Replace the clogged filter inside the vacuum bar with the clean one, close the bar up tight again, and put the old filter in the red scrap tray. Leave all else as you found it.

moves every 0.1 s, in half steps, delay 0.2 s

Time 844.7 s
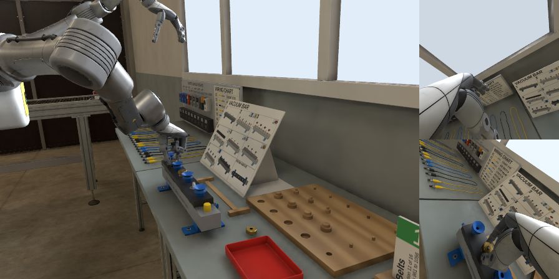C515 R463584506500600499565501576011t515531634i516569635m507548568r489546560e439498405 L459479588501600502415502447104t509510633i525388635m506387635r489387631e365449619

R497496499500524500500t502524492
R497496499499526498500t502524492
R497498499499526498500t502524492
R497498499500524500500t502524492
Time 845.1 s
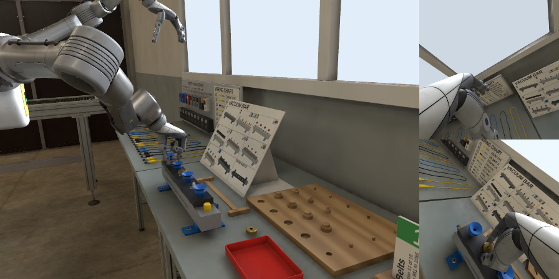C515 R464584506500600499578501563011t515531634i516569635m507548568r489547560e440501406 L459479588501600502415502447104t509510633i525388635m506387635r489387631e365449619

R497496499500524500500t502524492
R497496499500524500500t502524492e511510519
R496496501499524498500t501524492
R496496501499524498500t501524492
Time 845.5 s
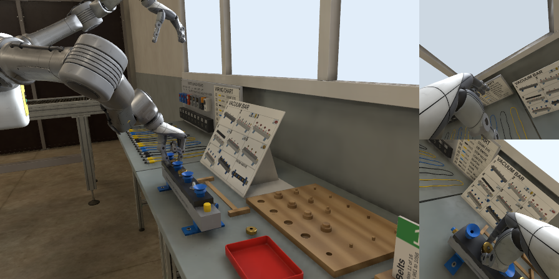C515 R464584506499600500587501549011t515531634i516569635m507548568r489547560e441504409 L459479588501600502415502447104t509510633i525388635m506387635r489387631e365449619

R494496499500524500500t501524492
R494496499500524500500t501524492
R494496499498524501500t501524492
R496496501497524499500t501524492
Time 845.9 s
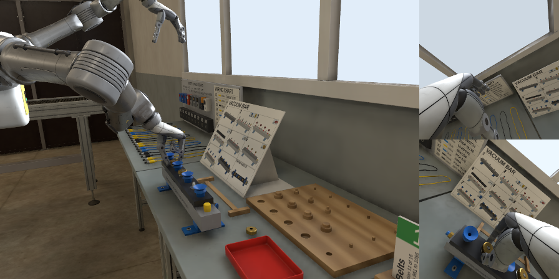C515 R464584506500600500594500533011t515532634i516569635m507548568r489547560e443507411 L460479588501600502415502447104t509510633i525388635m506387635r489387631e365449619

R496498501499524498500t501524492
R496496501500524500500t501524492
R497496499500524500500t501524492e513510525
R497496499498526501500t501524492
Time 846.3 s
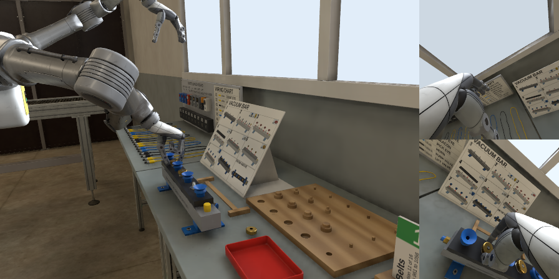C515 R464584506500600500599500516011t515532634i516569635m507548568r489547560e445510415 L459479588501600502415502447104t509510633i525388635m506387635r489387631e365449619

R497496499497526499500t501524492
R497496499500524500500t501524492
R497496499500524500500t501524492
R496496501500524500500t501524492
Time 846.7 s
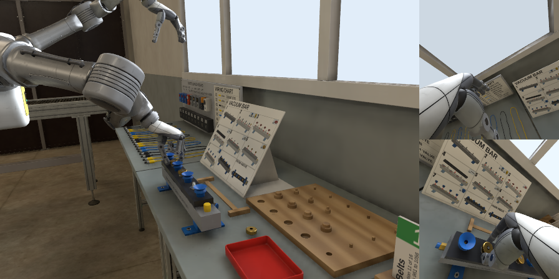C515 R464584506499600500600501499011t515531634i516569635m507548568r489547560e447512419 L459479588501600502415502447104t509510633i525388635m506387635r489387631e365449619

R496496501497526499500t501524492
R496498501497526499500t501524492
R496498501500524500500t501524492
R496496501500524500500t501524492
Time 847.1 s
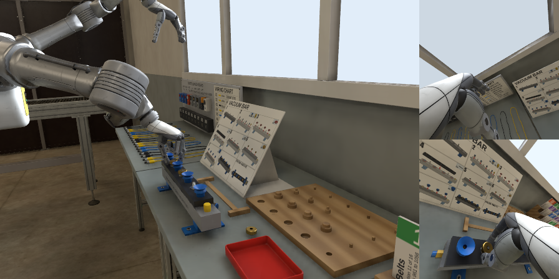C515 R464584506499600500598501481011t515531634i516569635m507548568r489547560e448516424 L460479588501600502415502447104t509510633i525388635m506387635r489387631e365449619

R496496501500524500500t501524492e510508525
R496498501500522500500t501524492
R496498501498514501500t501524492
R496496501498510501500t501524492
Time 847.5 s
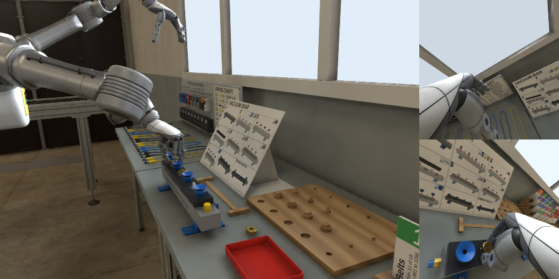C515 R464584506499600500594501466011t515531634i516569635m507548568r489547560e449518428 L459479588501600502415502447104t509510633i525388635m506387635r489387631e365449619

R496496501500508500500t501524492
R496498501500510500500t501524492
R496498501499510498500t501524492
R497498502499508498500t501524492
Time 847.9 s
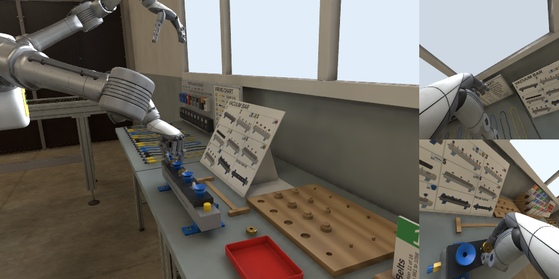C515 R464584506499600500591501460011t515531634i516569635m507548568r489547560e450519429 L460479588501600502415502447104t509510633i525388635m506387635r489387631e365449619

R497498502500508500500t501524492
R497498499500510500500t501524492
R497498499500510500500t501524492
R497498499500508500500t501524492
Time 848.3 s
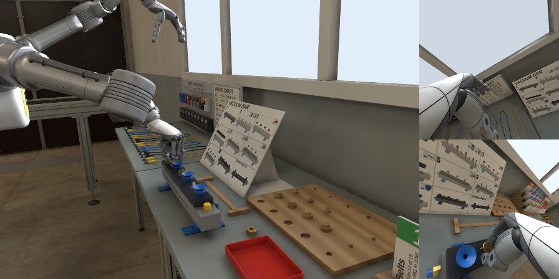C515 R464584506500600500589500454011t515531634i516569635m507548568r489547560e450520431 L459479588501600502415502447104t509510633i525388635m506387635r489387631e365449619

R497498499500508500500t501524492
R497498499500508500500t501524492
Rt501525491
R497498502t501525491
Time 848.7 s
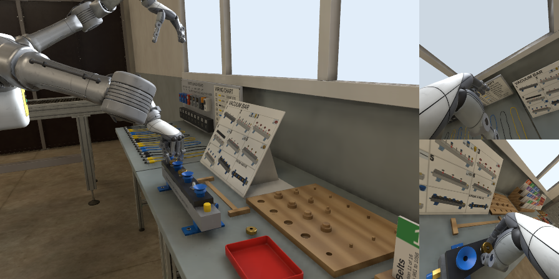C515 R464584506500600500587500450011t515531634i516568635m507548568r489547560e450521431 L459479588501600502415502447104t509510633i525388635m506387635r489387631e365449619

Rt500525491
Rt500524492
R497498499500504500500t500524492
R497498499500508500500t500524492
R498498501500512500500t500525491e505498514
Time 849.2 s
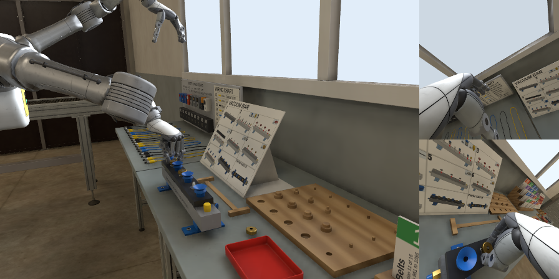C515 R464584506500600500586501449011t515531634i516568635m507548568r489547560e450521432 L459479588501600502415502447104t509510633i525388635m506387635r489387631e365449619

R497498502500514500500t500525491
R496498501500512500500t500525491e509488516
R497498499498512501500t500525491
R498496501498514501500t500524492e510486518
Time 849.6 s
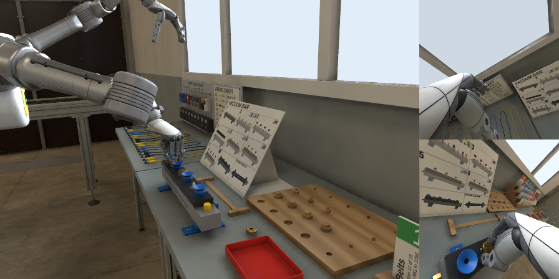C515 R464584506500600500582501443011t515531634i516568635m507548568r489547560e451520434 L459479588501600502415502447104t509510633i525388635m506387635r489387631e365449619

R497498502500514500500t500525491e508486519
R497498502500514500500t500525491
R496498501500512500500t500525491e507488517
R497498502500510500500t500525491
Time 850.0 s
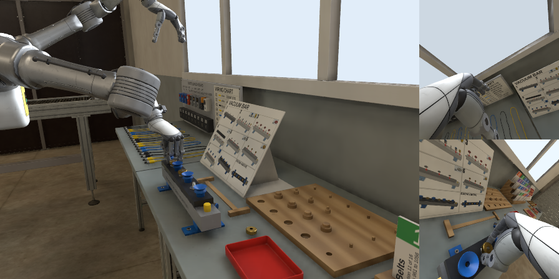C515 R464584506499600500577501436011t515531634i516568635m507548568r489547560e453518436 L459479588501600502415502447104t509510633i525388635m506387635r489387631e365449619

Rt500524492
Rt500524492
Rt500524492
Rt500524492
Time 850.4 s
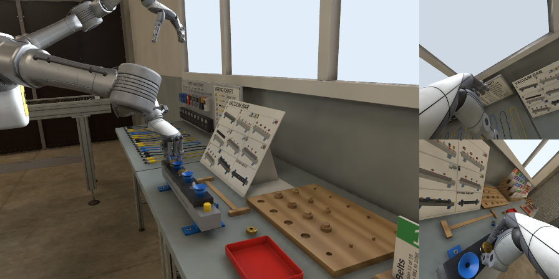C515 R464584506499600500574501433011t515531634i516568635m507548568r489547560e453516437 L459479588501600502415502447104t509510633i525388635m506387635r489387631e365449619

Rt500524492
R498498501t500524492
Rt500524492
Rt500524492
Rt500524492
Rt500524492
Rt500514496i503486496
Rt500501500i500499500
Rt500499500i500501500
hold
Rt500500499i500500499
Rt500499500i500500499
Rt500497500i500503500
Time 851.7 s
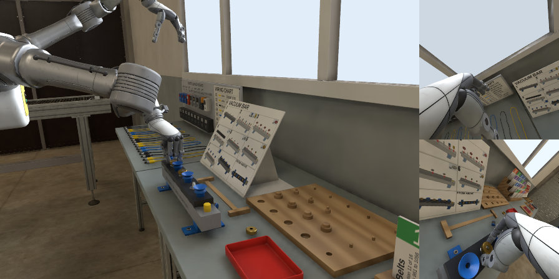C515 R464584506499600500574501433015t515529634i516571635m507548568r489547560e453516437 L459479588501600502415502447104t509510633i525388635m506387635r489387631e365449619

Ri500503500
R496498501500492500500
R497496502500478500500t500501500m500499505r500498505
R498496501500460500500t500501500m500498508
R497496499500442500500m499498508r500499506
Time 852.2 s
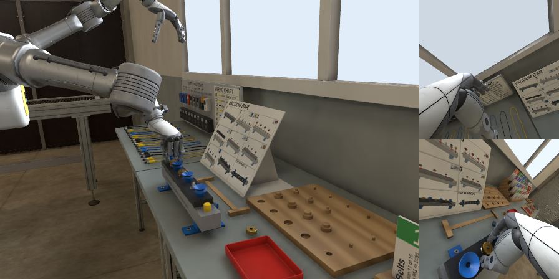C515 R464584506499600500578501438018t515526634i516574635m507548569r489546561e453516436 L459479588501600502415502447104t509510633i525388635m506387635r489387631e365449619

R496498498502424499500m499500503r500499506e486464444
R497498499502412499500m500500502r500499505
R497496499502406499500m500500502r500499504
R497496499503402501500
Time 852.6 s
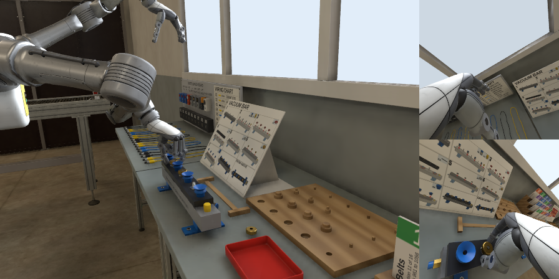C515 R464584506499600499598501482017t515527634i516574635m507546576r489544569e450509426 L459479588501600502415502447104t509510633i525388635m506387635r489387631e365449619

R497496499503404501500m500500502e463446426
R497496499503412501500m500501502
R497496499503426501500
R496498501503444501500
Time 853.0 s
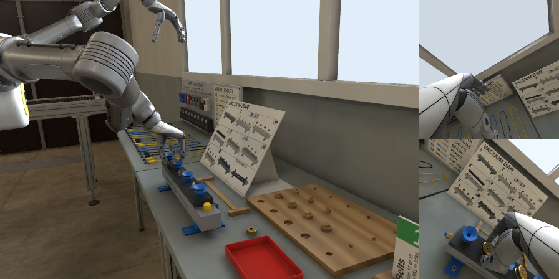C515 R464584506500600498589501546017t515527634i516574635m507546579r489544571e444499411 L459479588501600502415502447104t509510633i525388635m506387635r489387631e365449619

R496498501503462501500
Rm500500501
hold
hold
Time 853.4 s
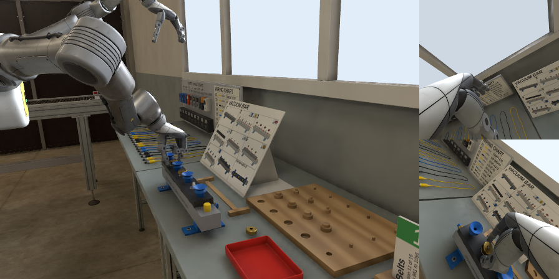C515 R463584506500600499572501570017t515527634i516574635m507547580r489544571e441495407 L459479588501600502415502447104t509510633i525388635m506387635r489387631e365449619

Rt500502500i500498500
Rt501504500i500496500
R497498502500498500500
Rt501503500i500496500
R497498499500500500500t500503499i500496499
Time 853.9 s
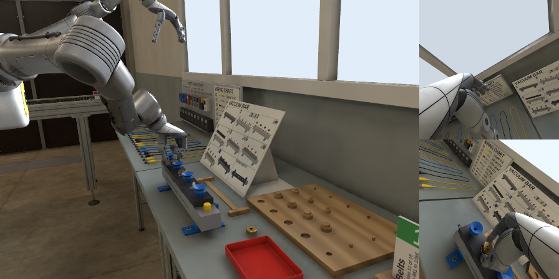C515 R463584506500600499571501570013t515530634i516572635m507547580r489544571e441495407 L459479588501600502415502447104t509510633i525388635m506387635r489387631e365449619

R497498499t501516495i502484495m500500497r500500498
Rt503528490i505473489r500500497
Rt503531488i506469487m500500496r500500497
Rt503531488m500500497r500500497
Rt503531488m500500497r500500497
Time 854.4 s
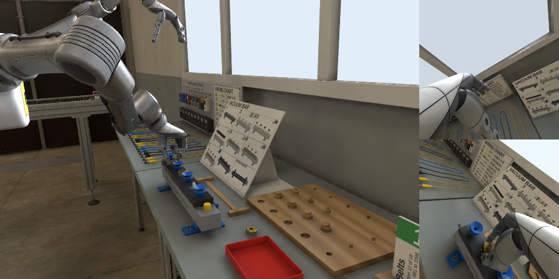C515 R463584506500600499571501570010t516532633i517570635m507547577r489544569e441496407 L459479588501600502415502447104t509510633i525388635m506387635r489387631e365449619

Rt503531488m500500497r500500497
Rt503530488m500500497r500500497
Rt503530488m500500497r500501497
Rt503530488m500500497r500501497
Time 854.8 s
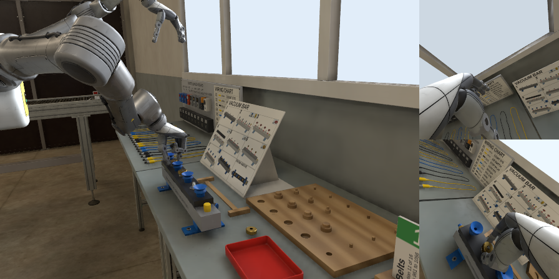C515 R463584506500600499572501570010t516532633i516570635m507547573r489544565e441496407 L459479588501600502415502447104t509510633i525388635m506387635r489387631e365449619

Rt503530488m500500497r500501497
R497496502500500500500t503530488m500501497r500501498
R497496502500504500500t503530488
R497496502500508500500t503530488r500502499
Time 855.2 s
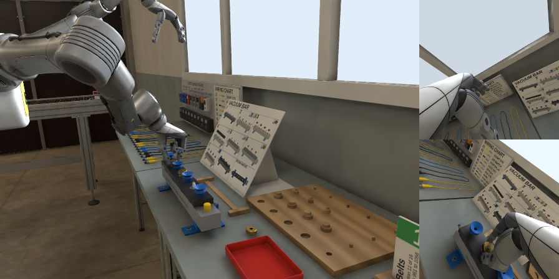C515 R463584506500600499572501570010t516532633i516570635m507547569r489545561e441496407 L459479588501600502415502447104t509510633i525388635m506387635r489387631e365449619

R498496501500510500500t503530488m500501499
R497496499499510498500t503531488
R496496501499510498500t503531488
R497496502500508500500t503531488
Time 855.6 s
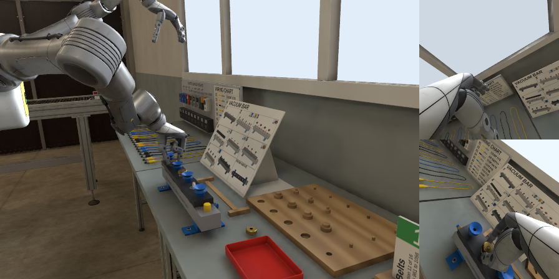C515 R463584506500600499576501565010t516532634i516569635m507549568r489547560e441497408 L459479588501600502415502447104t509510633i525388635m506387635r489387631e365449619

Rt502531488
R497496499t502531488
Rt502531488
Rt502531488
Rt502531488
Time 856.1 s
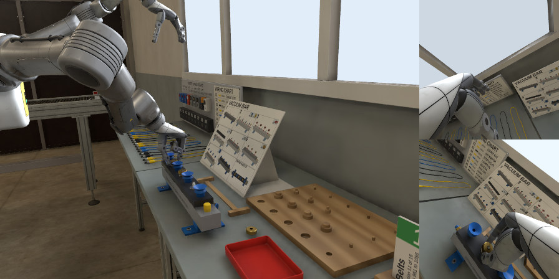C515 R463584506499600499578501562010t516532634i516569634m507549568r489547560e441497408 L459479588501600502415502447104t509510633i525388635m506387635r489387631e365449619

Rt502531488
Rt502531488
R497494499t502531488
Rt502531488
Rt502531488
R497496499t502531488
Rt502531488
R497496499500504500500t502531488
R497496499500508500500t502531488
R497496499499510498500t502531488
R497496499499510498500t502531488
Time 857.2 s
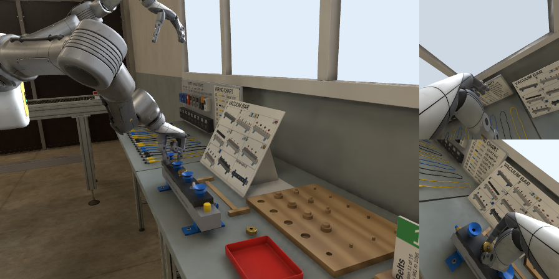C515 R463584506499600499579501561010t516532634i516569635m507549568r489547560e441497408 L459479588501600502415502447104t509510633i525388635m506387635r489387631e365449619

R497496499500510500500t502531488e507500510
R496496501500510500500t502531488
Rt502531488
Rt502531488
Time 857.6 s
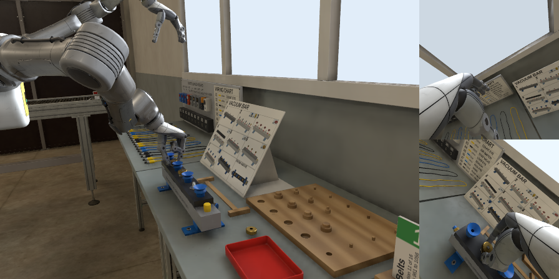C515 R463584506499600499583501556010t516532634i516569634m507549568r489547560e442498409 L459479588501600502415502447104t509510633i525388635m506387635r489387631e365449619

Rt502531488
Rt502531488
R496496501500502500500t502531488
R496496501500506500500t502531488
R497498499500508500500t502531488
R498498501500510500500t502531488
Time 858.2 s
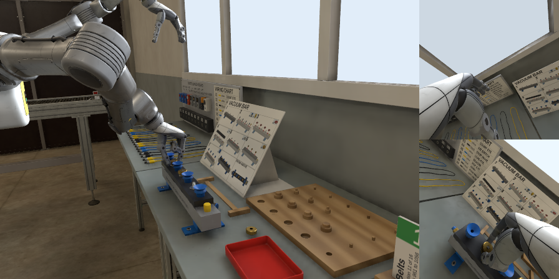C515 R463584506499600499584501554010t516533634i516569634m507549568r489547560e442498410 L459479588501600502415502447104t509510633i525388635m506387635r489387631e365449619

R497496502500510500500t501531488
R497496502499510498500t501531487
R497496499499510498500t501531487
R497496499500508500500t501531487
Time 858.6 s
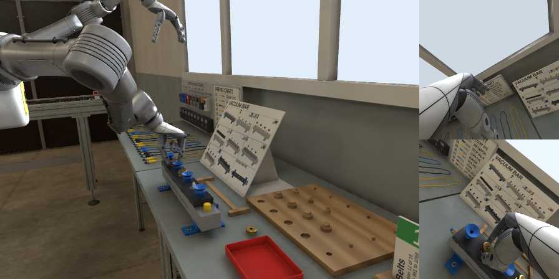C515 R463584506499600499587501548010t516532634i516569634m507549568r489547560e443499411 L459479588501600502415502447104t509510633i525388635m506387635r489387631e365449619

Rt501531487i505471488
Rt501531487
Rt501531487
Rt502531487
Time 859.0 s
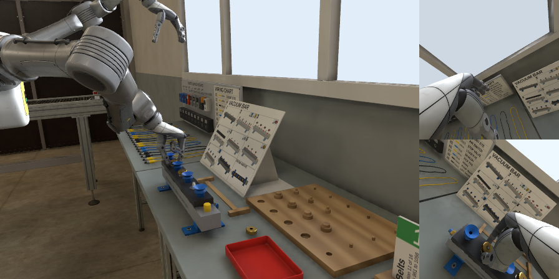C515 R464584506499600499589501545010t516532634i519569635m507549568r489547560e443500411 L459479588501600502415502447104t509510633i525388635m506387635r489387631e365449619

R497496502500504500500t502530487
R497496502500508500500t502531487
R497496502500510500500t502531487
R497496502500510500500t502531488
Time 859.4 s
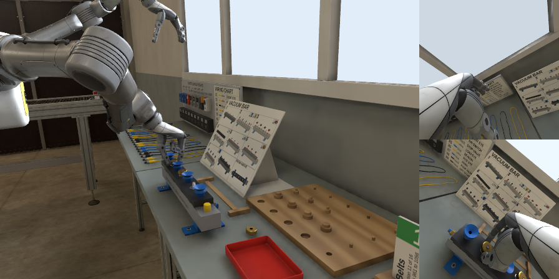C515 R464584506499600499590501543010t516533633i520569635m507549568r489547560e443500411 L459479588501600502415502447104t509510633i525388635m506387635r489387631e365449619

R497496502500510500500t503531487
R497496502499510498500t503531487
Rt503531487
R497496502500504500500t504531487
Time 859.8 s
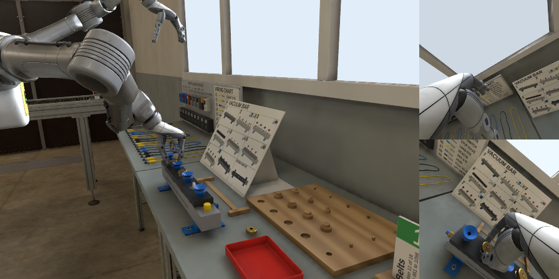C515 R464584506499600500593501537010t516532634i521569635m507549568r489547560e444501412 L459479588501600502415502447104t509510633i525388635m506387635r489387631e365449619

Rt504531487
Rt504531487
Rt504531487
R495496503500504500500t505531487
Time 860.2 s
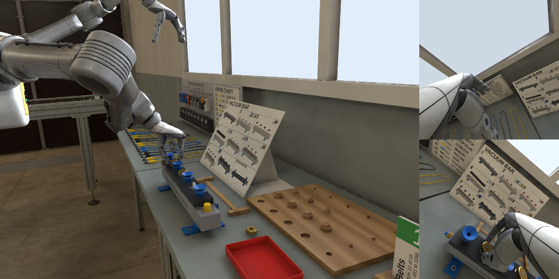C515 R464584506499600500594501535010t516532634i521569635m507549568r489547560e444501413 L459479588501600502415502447104t509510633i525388635m506387635r489387631e365449619

R495498503500508500500t505531487
R495498503500510500500
R495496503500512500500
R495496503500512500500
R496496501500510500500
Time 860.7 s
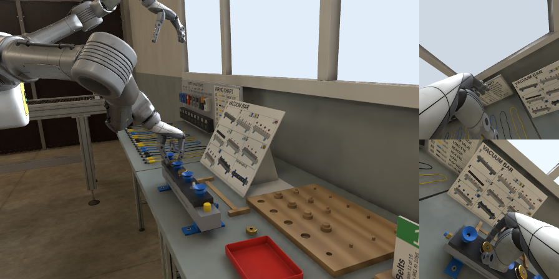C515 R464584506499600500595501531010t516532634i521569635m507549568r489547560e445503414 L459479588501600502415502447104t509510633i525388635m506387635r489387631e365449619

hold
R499498498499504498500t506524491i500477491
Rt506524491
Rt506528489i501474489
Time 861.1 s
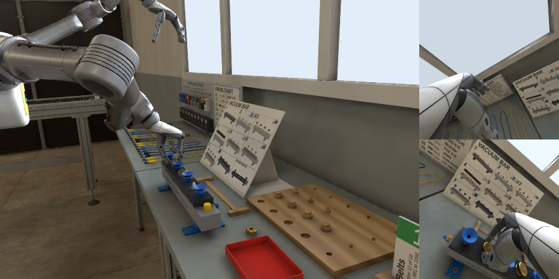C515 R463584507499600500597501526010t516533633i521569635m507549568r489547560e445504415 L459479588501600502415502447104t509510633i525388635m506387635r489387631e365449619

Rt507531487i503471488
R498498497498504501500t507531487
R499498496498508501500t507531487i505472488
R498498494500510500500t507530487
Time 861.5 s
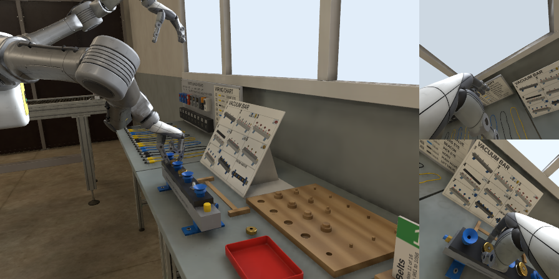C515 R463584507500600500597500525010t516533633i516569635m507549568r489547560e446504415 L459479588501600502415502447104t509510633i525388635m506387635r489387631e365449619

R500498493499510498500e506500508
R500498493499510498500
hold
R499498496500506500500
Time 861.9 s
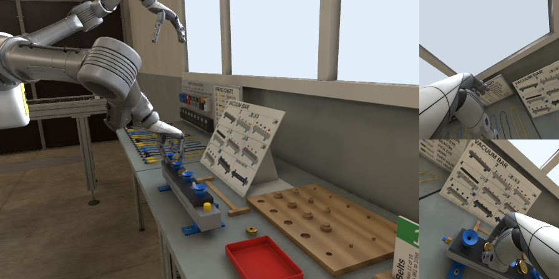C515 R463584507500600500598500520009t516533633i517569635m507549568r489547560e447504417 L459479588501600502415502447104t509510633i525388635m506387635r489387631e365449619

hold
R498498494498506501500
hold
hold
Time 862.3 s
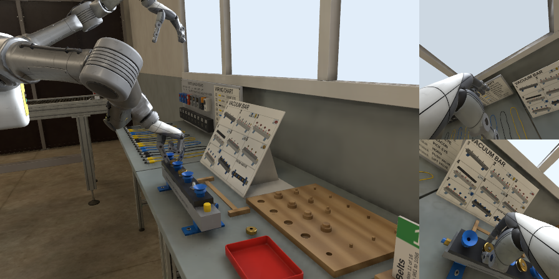C515 R463584507499600500599500517009t516533633i518569635m507549568r489547560e447505417 L459479588501600502415502447104t509510633i525388635m506387635r489387631e365449619

R498498494499502498500
hold
hold
R497498499500500500500
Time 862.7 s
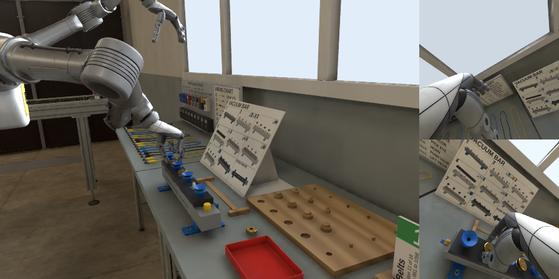C515 R463584507500600500599500516009t516534633i518569635m507549568r489547560e447505418 L459479588501600502415502447104t509510633i525388635m506387635r489387631e365449619

Rt507530488
hold
Rt507530488
R497498499500500500500t507530488
Rt507530488
R497498499t507530488i504472488
Rt507530488
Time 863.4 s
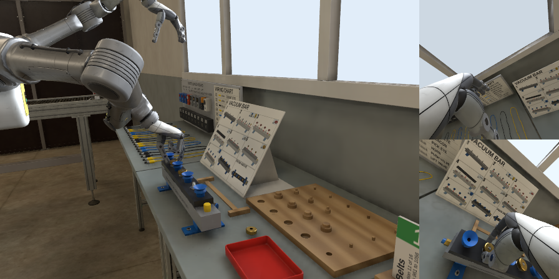C515 R463584508500600500599500517009t516534633i518569635m507549568r489547560e447505418 L459479588501600502415502447104t509510633i525388635m506387635r489387631e365449619

Rt507530487
R497498499500500500500t508530488
Rt508530488
Rt507530488
Rt507530488
Rt504518494i502482494
Rt501503499i500497499
Rt500499500i500501500
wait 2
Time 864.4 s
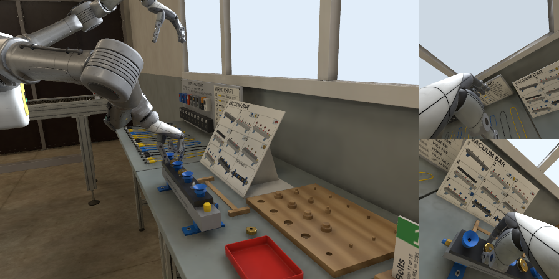C515 R463584508499600500599500517011t516532633i517570635m507549568r489547560e447505418 L459479588501600502415502447104t509510633i525388635m506387635r489387631e365449619

Rt500500499i500501500
Rt499497500i500504500
Rt499492500i500507500m500499505r500498504
Rt499492501i500507500m500498508r500499505
Rt499495501i499503501m499499509r500499506
Rm499500506r500499506
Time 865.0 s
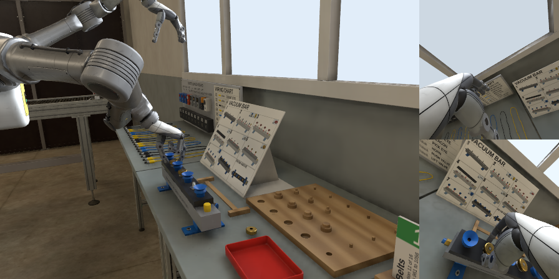C515 R463584508499600500599501517019t515527633i517576635m507548570r489546562e447505418 L459479588501600502415502447104t509510633i525388635m506387635r489387631e365449619

Rm500500504r500499505
Rr500498504
Rm500500502
hold
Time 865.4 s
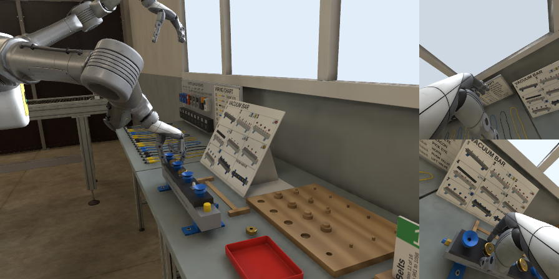C515 R463584508499600500599501517023t514523634i516579636m507547578r489544570e447505418 L459479588501600502415502447104t509510633i525388635m506387635r489387631e365449619

R497496499t500499500i500500499
R499490496497502499500
R502484492497504499500
R500474493i500501500
R498466497
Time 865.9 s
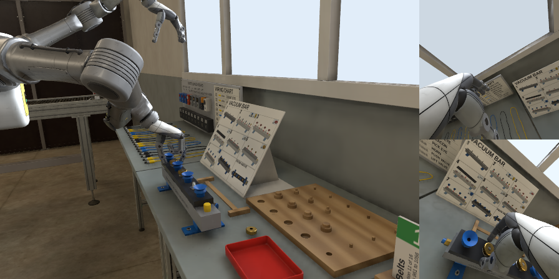C515 R463583507499600499599501516024t514523634i516578635m507547580r489543571e447504417 L459479588501600502415502447104t509510633i525388635m506387635r489387631e365449619

R501456497500498500500
R506454488500494500500
R520462469500492500500
R530474452500490500500
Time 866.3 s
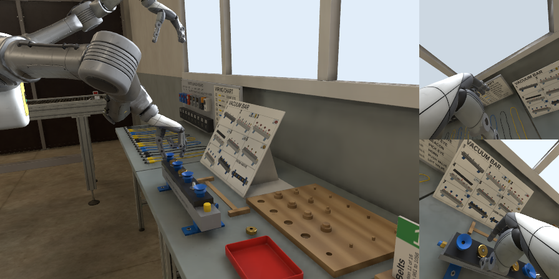C515 R464576506499600500599501516024t514523634i516579635m507547580r489543571e446498415 L459479588501600502415502447104t509510633i525388635m506387635r489387631e365449619

R540486441500488500500
R544494433500488500500
R548496428500486500500
R550496424502484499500
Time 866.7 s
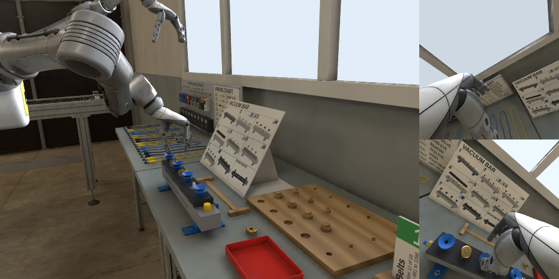C515 R471572496499600499597501523024t514523634i516579635m507547580r489543571e438490403 L459479588501600502415502447104t509510633i525388635m506387635r489387631e365449619

R549496423502482499500
R548498418502482499500
R553498415500482500500
R555500414500482500500
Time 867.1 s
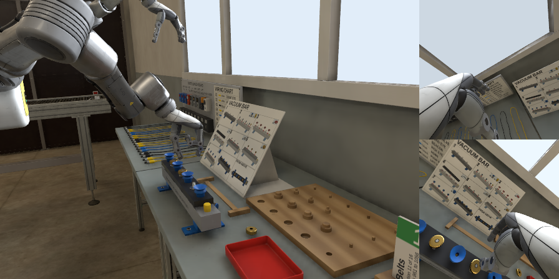C515 R481572480499600499594501535024t514523634i516579635m507547580r489543571e427481394 L459479588501600502415502447104t509510633i525388635m506387635r489387631e365449619

R557496417500482500500
R557494417502482499500
R558494419501482497500
R557496417499484498500
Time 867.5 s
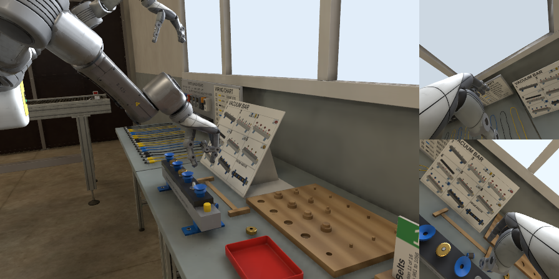C515 R493572463499600499588501547024t514523634i516579635m507547580r489543571e421476390 L459479588501600502415502447104t509510633i525388635m506387635r489387631e365449619

R558498419499486498500
R557508424499486498500
R554526434499488498500e534512525
R548540443498490501500
